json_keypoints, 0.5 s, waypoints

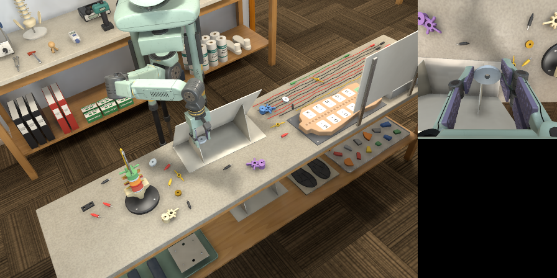R 682 158 999, 0 0 -100, 48 -88 0, 44. Base. Camera 1714 262 2039, -70 -5 -71, 4 99 -11
{"arm": {"points": [681.5, 156.9, 1118.8, 666.2, 185.6, 998.9, 696.8, 129.4, 998.6]}, "base": [0.0, 0.0, 0.000]}

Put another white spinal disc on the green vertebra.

{"arm": {"points": [745.7, -17.6, 1198.7, 730.8, 9.8, 1078.9, 760.6, -43.9, 1078.6]}}
